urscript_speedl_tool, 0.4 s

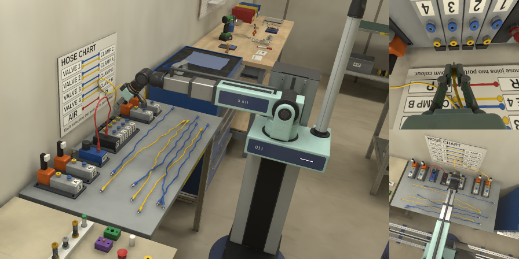R -278 869 1820, -56 80 19, -31 0 -95, 11. Base. Camera 1020, 6 46 88, 99 -12 0

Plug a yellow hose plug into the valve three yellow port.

speedl(in_tool([0.038, 0.000, 0.049, -0.01, 0.00, -0.01]), a=5)
rq_move(255)
set_base([0.000, 0.000, 0.000])
